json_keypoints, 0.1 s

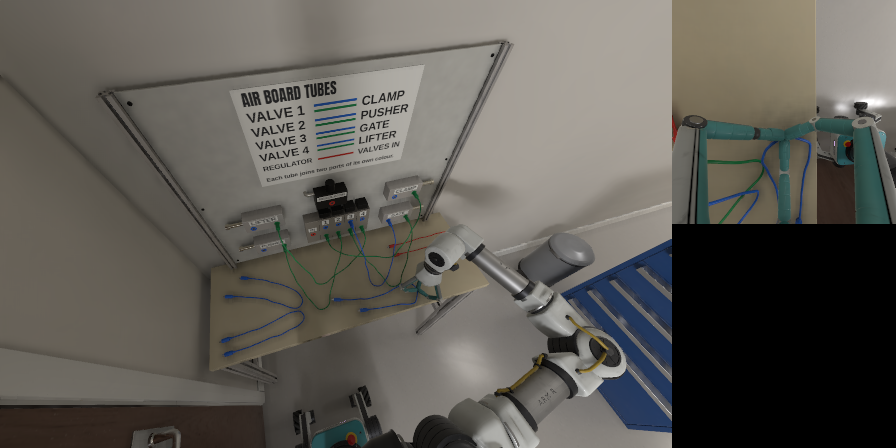R 452 -401 -1, 0 0 -100, -82 58 0, 0, tips 0 -5 168, 5 3 168, -7 5 168. Base. Head -16 53. Camera 216 -31 865, 57 -16 -80, -28 -96 0
{"arm": {"points": [452.7, -401.3, 119.1, 460.7, -406.9, -1.0, 444.2, -395.2, -0.9], "thumb": [0.0, -4.8, 168.1], "index": [5.3, 2.9, 168.1], "middle": [-7.4, 4.9, 168.3]}, "base": [0.0, 0.0, 0.000], "head": [-0.287, 0.930]}

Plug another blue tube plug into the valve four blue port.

{"arm": {"points": [453.6, -408.5, 105.6, 461.8, -414.1, -14.4, 445.5, -402.5, -14.4], "thumb": [0.0, 1.3, 164.6], "index": [-1.2, -0.5, 164.1], "middle": [0.4, -0.4, 164.4]}, "base": [0.0, -0.1, 0.000], "head": [-0.288, 0.931]}
